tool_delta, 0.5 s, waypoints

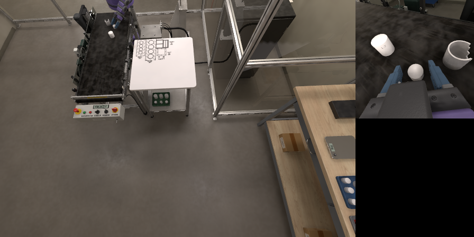R -782 1194 1620, -60 56 -58, -69 0 72, 66. Base. Camera 1223, -3 93 36, 100 4 0

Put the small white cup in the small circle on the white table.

R497501504500500500500 B500500500
